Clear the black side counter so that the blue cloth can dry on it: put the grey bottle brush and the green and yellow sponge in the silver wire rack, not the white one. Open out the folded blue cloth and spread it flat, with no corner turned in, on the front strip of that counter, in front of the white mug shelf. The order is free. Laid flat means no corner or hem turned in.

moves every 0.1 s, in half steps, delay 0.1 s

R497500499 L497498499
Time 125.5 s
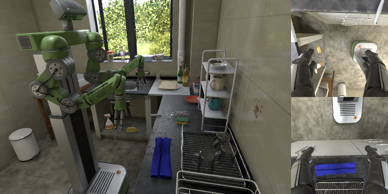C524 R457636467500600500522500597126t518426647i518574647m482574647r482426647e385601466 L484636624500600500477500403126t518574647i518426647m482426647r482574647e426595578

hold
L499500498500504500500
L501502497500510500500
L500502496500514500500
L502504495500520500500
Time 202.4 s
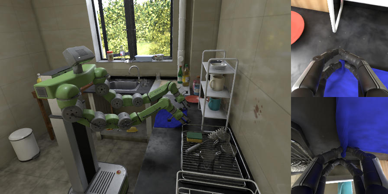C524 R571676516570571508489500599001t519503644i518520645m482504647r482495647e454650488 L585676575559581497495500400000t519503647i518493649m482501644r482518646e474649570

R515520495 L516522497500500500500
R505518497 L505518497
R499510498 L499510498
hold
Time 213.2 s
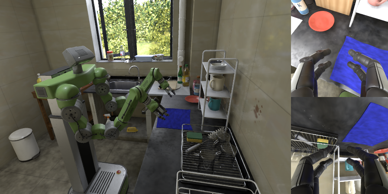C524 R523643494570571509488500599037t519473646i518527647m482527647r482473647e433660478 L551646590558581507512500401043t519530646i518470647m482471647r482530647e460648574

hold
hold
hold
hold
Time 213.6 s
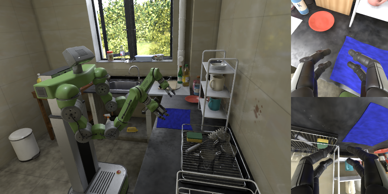C524 R523643494570571509488500599037t519473646i518527647m482527647r482473647e433660478 L551646590558581507512500401043t519530646i518470647m482471647r482530647e460648574

hold
hold
hold
hold
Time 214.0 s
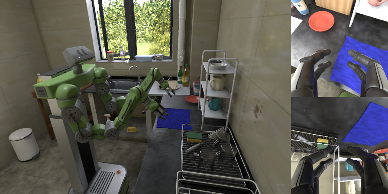C524 R523643494570571509488500599037t519473646i518527647m482527647r482473647e433660478 L551646590558581507512500401043t519530646i518470647m482471647r482530647e460648574

done
